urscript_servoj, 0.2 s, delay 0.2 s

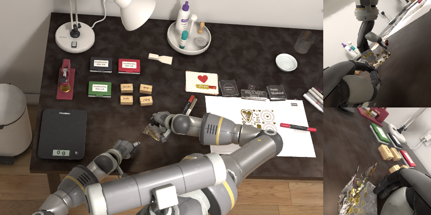R joints -9 70 7 120 28 -47 52, 519 -413 774, 5 -4 -100, 98 -17 6, 42, tips 12 13 104, 17 68 106, 4 68 105, -11 68 103, -23 70 91. L joints 82 5 -96 85 47 -21 13, 520 -258 763, 6 -37 -93, -16 91 -38, 0, tips 27 -66 80, 24 -92 102, 5 -33 54, -8 -32 50, -18 -32 46. Torso joints 168. Camera -20 426 2360, 31 -48 -82, -72 -68 12
servoj([-0.1584, 1.2272, 0.1261, 2.0889, 0.4903, -0.8188, 0.9124]) # right
rq_move(122) # right
set_thumb([0.012, 0.013, 0.104]) # right
set_index([0.017, 0.068, 0.106]) # right
set_middle([0.004, 0.068, 0.105]) # right
set_ring([-0.011, 0.068, 0.103]) # right
set_little([-0.023, 0.070, 0.091]) # right
servoj([1.4375, 0.0835, -1.6815, 1.4809, 0.8259, -0.3634, 0.2285]) # left
rq_move(255) # left
set_thumb([0.027, -0.066, 0.080]) # left
set_index([0.024, -0.092, 0.102]) # left
set_middle([0.005, -0.033, 0.054]) # left
set_ring([-0.008, -0.032, 0.050]) # left
set_little([-0.018, -0.032, 0.046]) # left
set_torso([0.168])

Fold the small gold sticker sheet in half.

servoj([-0.1300, 1.2517, 0.0891, 2.0708, 0.5353, -0.8266, 0.9020]) # right
rq_move(106) # right
set_thumb([0.013, 0.011, 0.105]) # right
set_index([0.017, 0.065, 0.105]) # right
set_middle([0.004, 0.067, 0.105]) # right
set_ring([-0.011, 0.065, 0.103]) # right
set_little([-0.023, 0.066, 0.091]) # right
servoj([1.4394, 0.0829, -1.6807, 1.4813, 0.8262, -0.3651, 0.2286]) # left
set_thumb([0.027, -0.066, 0.079]) # left
set_middle([0.004, -0.033, 0.054]) # left
set_ring([-0.008, -0.032, 0.049]) # left
set_little([-0.019, -0.031, 0.046]) # left
